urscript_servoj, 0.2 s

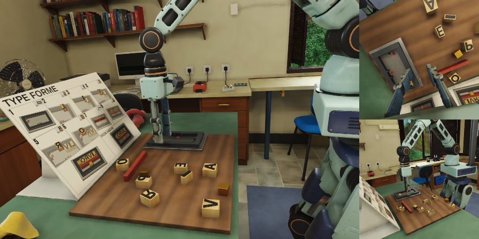R joints -16 41 7 93 -6 47 24, 535 191 963, 0 0 -100, -1 100 0, 47. Torso joints 430. Base. Camera 189 792 1241, 40 -86 -33, -91 -40 -9
servoj([-0.2771, 0.7089, 0.1182, 1.6160, -0.1067, 0.8187, 0.4249])
rq_move(168)
set_torso([0.430])
set_base([0.000, 0.000, 0.0000])

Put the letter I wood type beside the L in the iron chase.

servoj([-0.4052, 0.6574, 0.0921, 1.7161, -0.0835, 0.7678, 0.6280])
set_base([0.000, 0.000, -0.0001])
